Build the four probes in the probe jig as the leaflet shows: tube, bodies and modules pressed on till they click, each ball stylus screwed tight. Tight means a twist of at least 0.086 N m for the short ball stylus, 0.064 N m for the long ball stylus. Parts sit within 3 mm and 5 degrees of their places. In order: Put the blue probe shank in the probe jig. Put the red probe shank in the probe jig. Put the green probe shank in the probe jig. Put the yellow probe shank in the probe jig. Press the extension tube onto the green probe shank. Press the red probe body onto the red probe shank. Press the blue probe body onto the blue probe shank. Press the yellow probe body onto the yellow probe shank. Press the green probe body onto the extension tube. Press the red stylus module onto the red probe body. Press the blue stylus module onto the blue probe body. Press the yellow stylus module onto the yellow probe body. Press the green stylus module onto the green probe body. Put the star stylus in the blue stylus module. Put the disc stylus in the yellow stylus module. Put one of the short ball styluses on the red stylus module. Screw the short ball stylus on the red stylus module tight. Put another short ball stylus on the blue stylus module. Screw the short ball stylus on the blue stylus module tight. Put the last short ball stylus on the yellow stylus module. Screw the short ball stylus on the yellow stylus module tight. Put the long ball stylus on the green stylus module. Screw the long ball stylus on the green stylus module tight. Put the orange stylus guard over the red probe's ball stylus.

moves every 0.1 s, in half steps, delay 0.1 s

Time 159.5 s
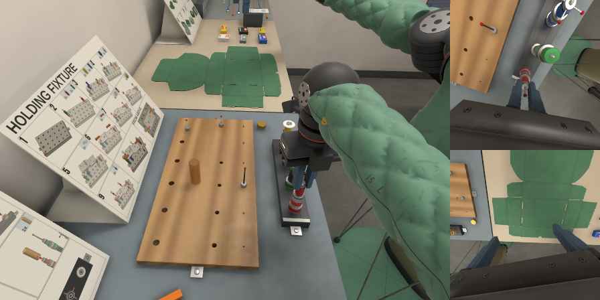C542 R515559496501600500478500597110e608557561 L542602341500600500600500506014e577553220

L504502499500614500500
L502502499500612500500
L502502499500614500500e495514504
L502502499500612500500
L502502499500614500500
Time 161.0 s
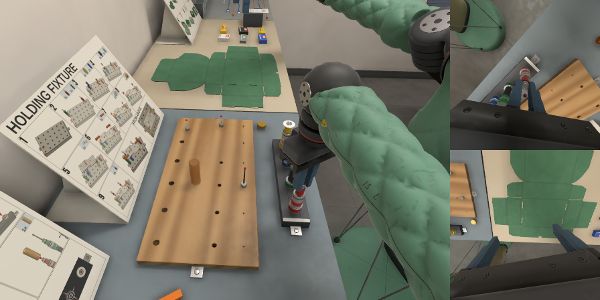C542 R515559496501600500478500597110e609556562 L542603341500600500413500452014e576559220

L502502499500500500508
hold
hold
L504494499500494500500
L504490499500458500500e495492506
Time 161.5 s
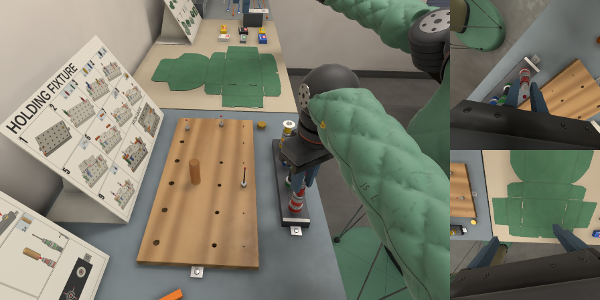C542 R515559496501600500478500597110e609556562 L542603341500600500412500452022e576559220

L504486499500418500500e497484503
L502482499500394500500e495484506
L501482498500390500500e498486501
L501486498501392502500e497486505
L504492499500392500500e497492503
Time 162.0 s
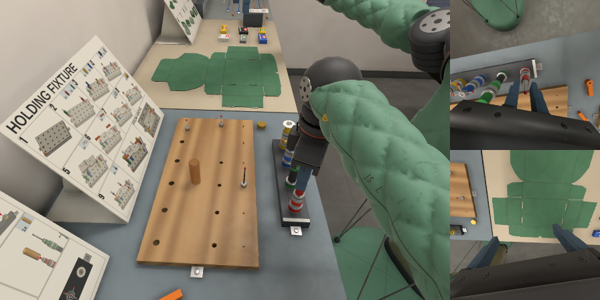C542 R515559496501600500478500597110e609556562 L542600341500600500465500407022e576555220

L504496499500390500500e495492506
L502496499500388500500
L502498499500388500500
L502498499500392500500e495492506
L501498498500392500500
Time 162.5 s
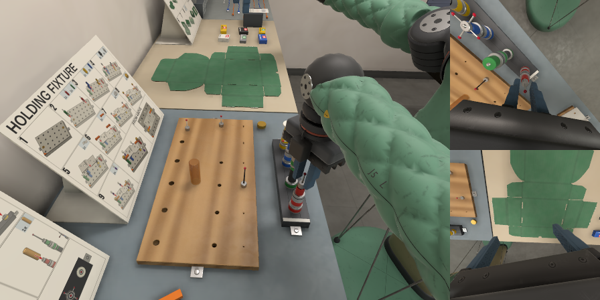C542 R515559496501600500478500597110e609556562 L542599341500600500560500420022e577552220

L503498497500390500500
L503498497500388500500e497490505
L502498499500392500500
L502496499501390502500
L504496499500392500500e497486505
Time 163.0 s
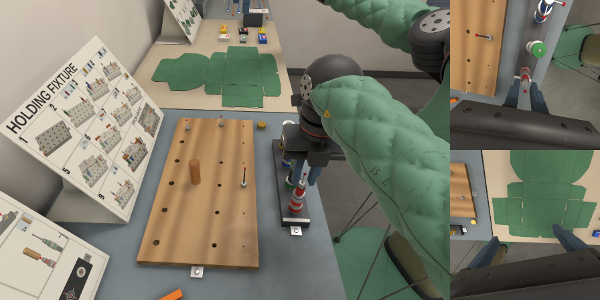C542 R515559496501600500478500597110e609556562 L542600341500600500600500508022e577549220

L504498499500390500500
L502498499500390500500
L502498499500388500500
L501496498500388500500e497484505
L503498497500392500500
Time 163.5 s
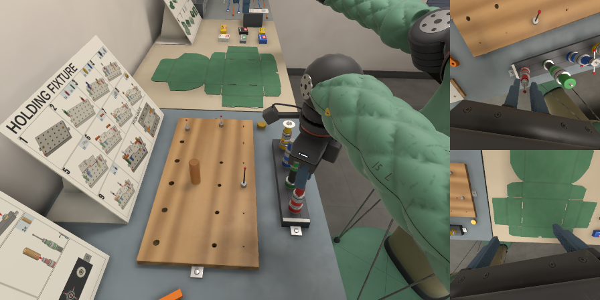C542 R515559496501600500478500597110e609556562 L542600341500600500547500588022e577545220

L504496499501390502500
L504498499501388502500e497490505
L502496499502388499500
L502498499502422499500
L501498498500468500500
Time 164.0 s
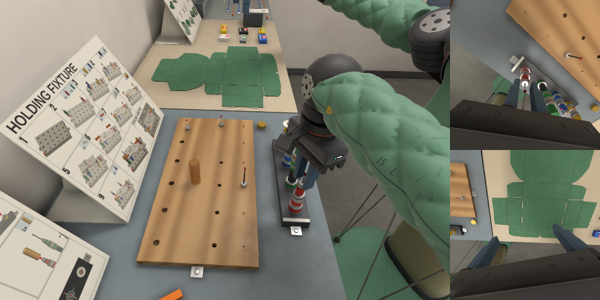C542 R515559496501600500478500597110e609556562 L543599341500600500450500587022e578541220

hold
hold
L504498499500500500487
hold
hold
hold
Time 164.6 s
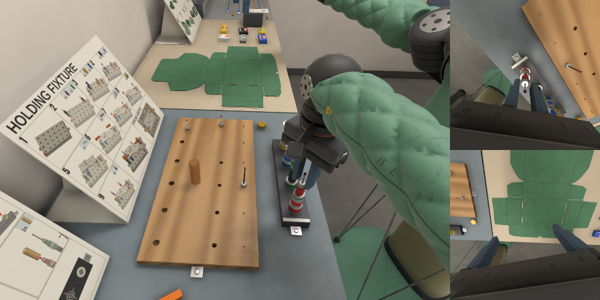C542 R515559496501600500478500597110e609556562 L542599341500600500438500579019e578541220

L502498499
L502502499
L502506499501504502500
L504506499501532502500e495508504
L503506497500568500500
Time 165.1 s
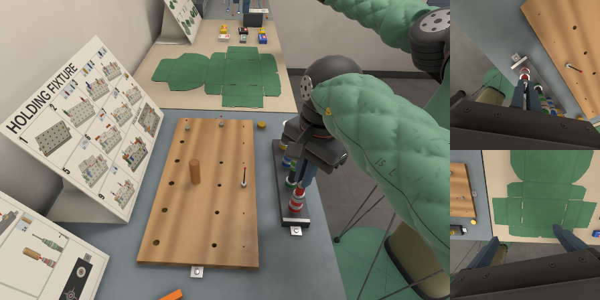C542 R515559496501600500478500597110e609556562 L542600341499600500441500581007e578541220

L501506498500590500500
L501506498500596500500e493522504
L502506499500596500500
L504506499500594500500
L504506499500596500500e493520504
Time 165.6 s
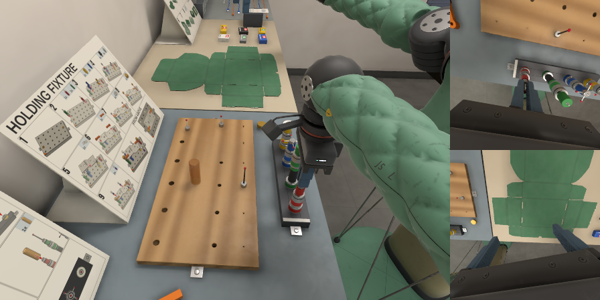C542 R515559496501600500478500597110e609556562 L542600341499600500517500599007e578544220

L503508497500598500500
L502510499500598500500
L502510499500596500500e493520504
L501512498500596500500e494516506
L503514497500598500500e495518504
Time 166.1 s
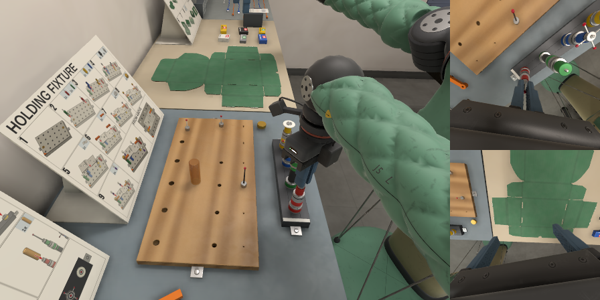C542 R515559496500600500478500597110e609556562 L542600341499600500586500550007e577547220

L504516499500596500500
L502518499500594500500
L501518498500596500500
L503520497500596500500e495524504
L504522499500598500500e494520506
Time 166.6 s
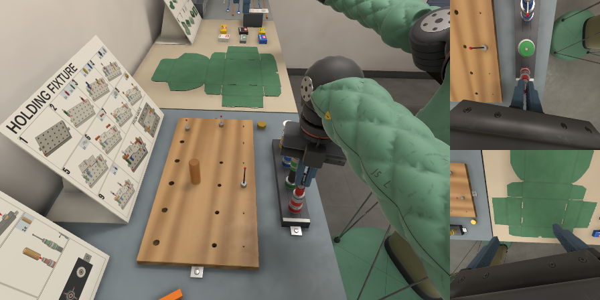C542 R515559496500600500478500597110e609556561 L542600341499600501594501466007e577550220

L502524499498596501500e492522507
L502524499500596500500e492524509
L503524497499594498500e494526506
L503524497500598500500e496526501
L503524497500598500500e495524504
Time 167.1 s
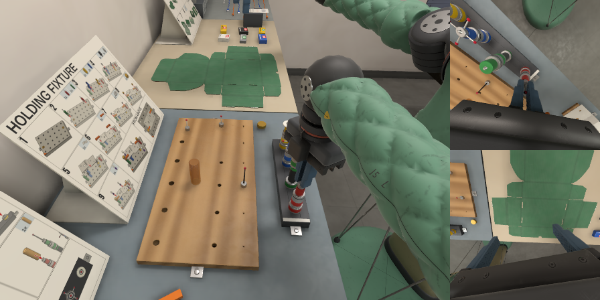C542 R515559496501600500478500597110e608557561 L542600342500600500535500406008e577552220

L503524497500596500500e495524504
L501524498500598500500e494526506
L499524498500598500500e494524506
L499524498500598500500e495524504
L501524498500598500500e496524501
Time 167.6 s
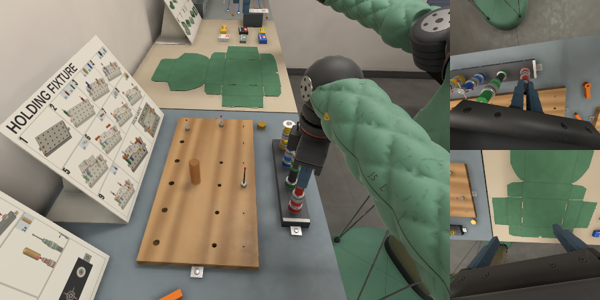C542 R515559496501600500478500597110e608557561 L543600341500600500452500412007e577554220

Re493506498 L502524499501596502500e495524504
L502520499501568502500
L502512499500528500500
L500508500
L500504500
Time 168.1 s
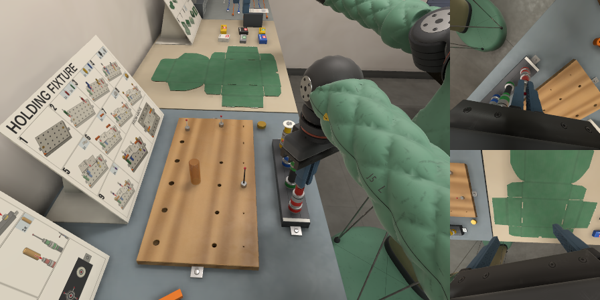C542 R515559496501600500478500597110e608557561 L543600341501600500413500451007e576555220

L502508499
L504516499
L504520499
L502518499
L502510499
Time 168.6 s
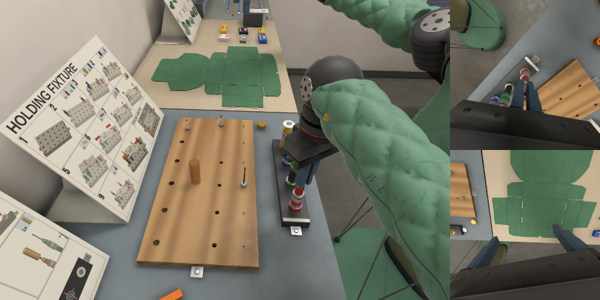C542 R515558496500600500478500597110e609556562 L543600341500600500413500451007e576556220

L502500499
L502498499
L502498499
hold
hold
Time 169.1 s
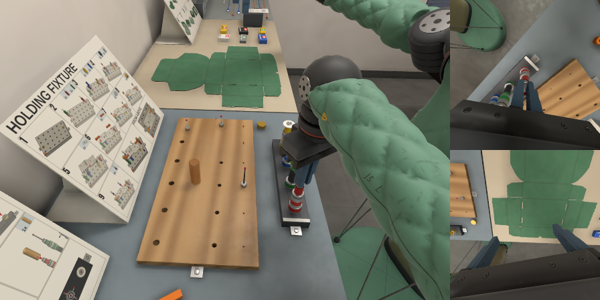C542 R515559496501600500478500597110e609556561 L542600341500600500413500451007e576555220

L504498499
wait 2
L502498499501500502519
hold
L504498499500500500500
hold
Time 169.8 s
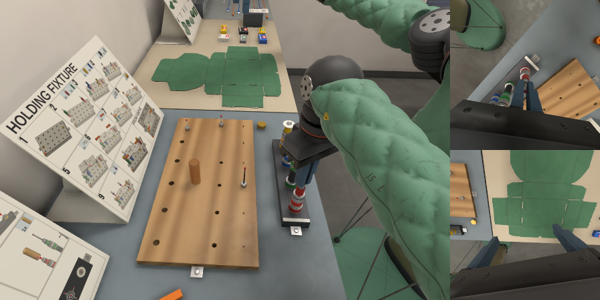C542 R515559496501600500478500597110e609556562 L542600341500600500413500451008e576555220

hold
L501498498
L501492498
L502482499
L502468501
L499454502
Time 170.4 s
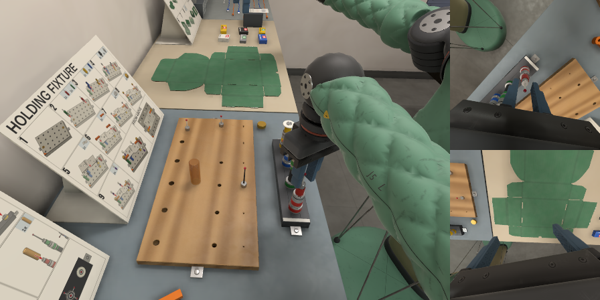C542 R515559496501600500478500597110e609556562 L542598341500600500413500451026e576555220

L486450515500482500500e482468522
L467458535500450500500e465468542
L453474552500424500500e453474558
L449488558500408500500e452476563
L447496558500400500500
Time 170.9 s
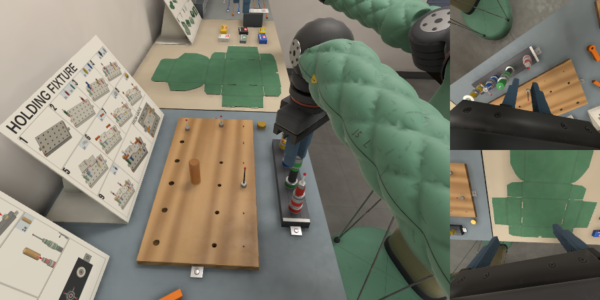C542 R515559496501600500478500597110e609556562 L536589348500600500432500427026e571547228

L450500555501398502500
L452504554501398502500e459490563
L450506555501396502500e460486567
L450508555501396502500e462488566
L452510554501398502500e464496565
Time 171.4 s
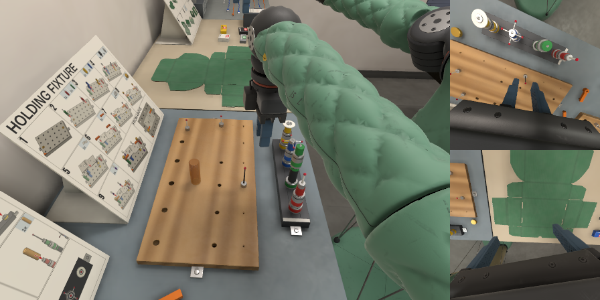C542 R515558496501600500478500597110e609556562 L522590364500600500519500402026e560542244

L450510555500398500500e465492569
L450512555500398500500
L452512554501398502500
L452514554501398502500e470498572
L450516555501396502500
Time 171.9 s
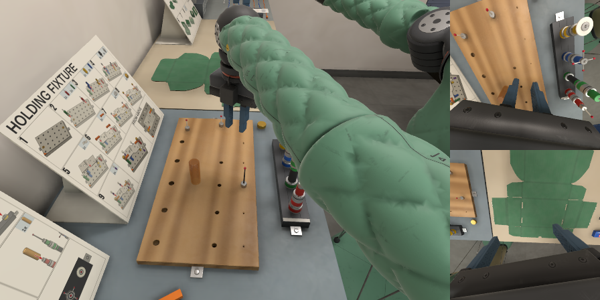C542 R515559496501600500478500597110e609556561 L508593379500600500590500456026e552539260

L449516553501398502500
L450518555501398502500e473506577
L450518555500398500500e475502583
L449520558501396502500e476506587
L449522558501400502500e478514586
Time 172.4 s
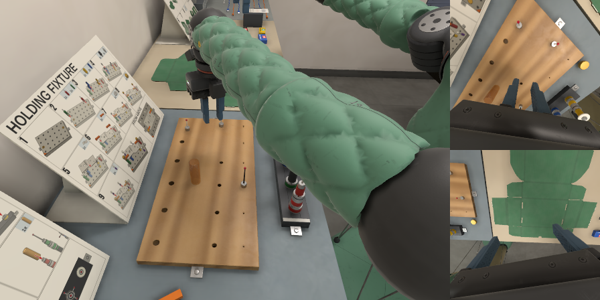C542 R515559496501600500478500597110e609556562 L494599394501600500588500548026e546537279

L447524558501402502500e479518590
L445526559501404502500e481520596
L450530555501416502500e484524593
L460528546501442502500e489524581
L472526532501466502500
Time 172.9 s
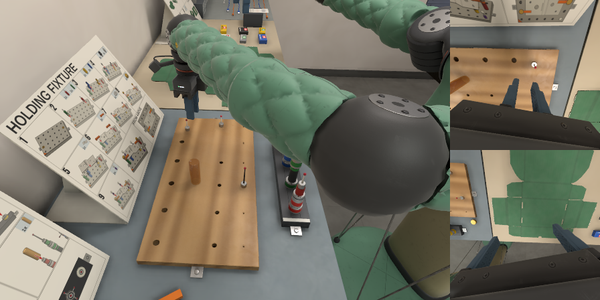C542 R515559496501600500478500597110e609556561 L479606410501600500519500598026e541540299

L486520517501486502500
L495510506502496501500
hold
hold
hold
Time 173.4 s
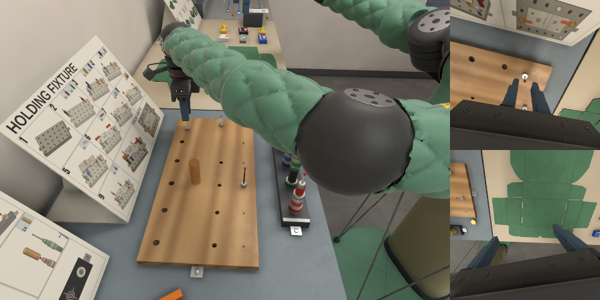C542 R515559496501600500478500597110e608557561 L474611415500600500503500600026e541543306

hold
hold
L502504499
L502514499
L501528498
